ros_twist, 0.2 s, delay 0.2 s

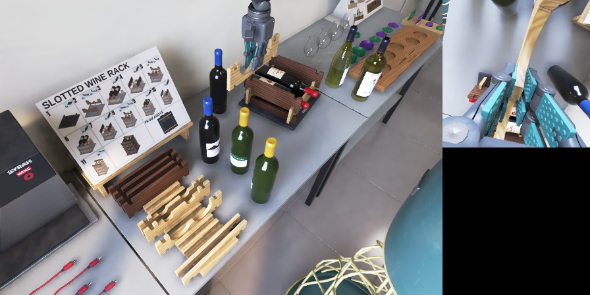R 746 -165 1166, -1 0 -100, 100 5 -1, 12. Base. Camera 276 491 1708, 43 -46 -77, -73 -68 0

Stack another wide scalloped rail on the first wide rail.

twist: {linear: {x: 0.108, y: -0.207, z: -0.058}, angular: {x: 0.00, y: 0.00, z: 0.04}}
gripper: {position: 0.000}
cmd_vel: {linear: {x: 0.000, y: 0.000}, angular: {z: 0.00}}
